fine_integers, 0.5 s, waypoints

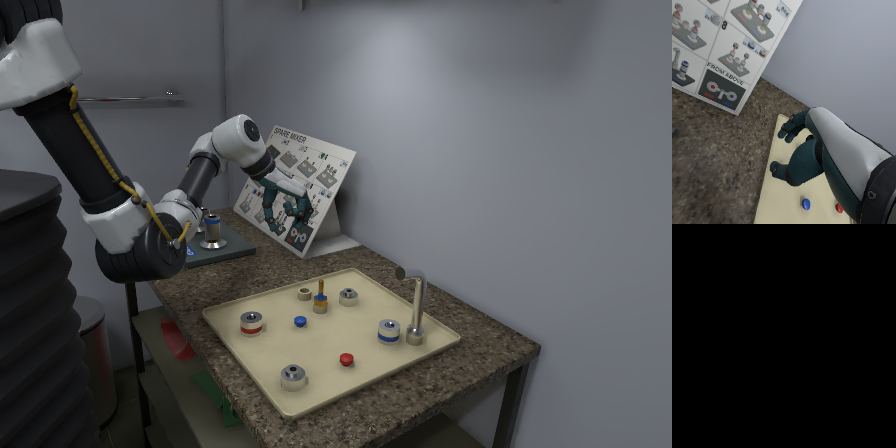R 455 -396 142, 0 0 -100, 55 -84 0, 38, tips 15 20 124, 24 73 125, 7 74 125, -10 40 66, -22 39 60. Base. Camera -477 -619 512, 93 11 -36, 14 -99 5
45542,-39553,14228,-30064,-8996,-35,3806,1518,2030,12396,2361,7309,12512,665,7364,12494,-1002,4009,6648,-2157,3913,5978,0,0,0

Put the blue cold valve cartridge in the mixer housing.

45526,-39544,14242,-30079,-8995,-32,3809,1531,2014,12397,2382,7267,12511,662,7370,12490,-991,4009,6586,-2133,3914,5987,-1,-1,-2161
